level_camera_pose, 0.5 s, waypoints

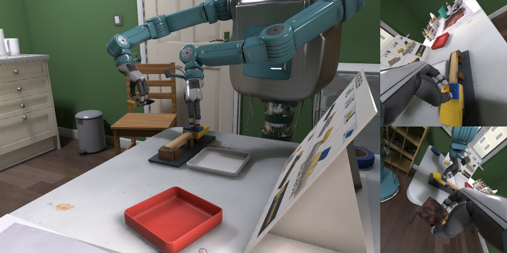R -197 246 1112, 0 100 0, 60 0 -80, 51, tips 14 13 124, 21 78 125, 4 79 125. L 2 283 941, 0 100 0, -12 0 99, 19, tips 15 -31 123, 20 -65 125, 4 -65 125. Base. Camera 1098, -1 30 95, 100 2 0
R451562528500600500560500420051t500500500i500500500m500500500 L501571485500600500488500599019t500500500i500500500m500500500 B500500500

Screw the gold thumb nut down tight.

R451562528500600501561501420036t501519497i500488498m500492498 L501571485500600500520500598004t503475491i500519494m500508497
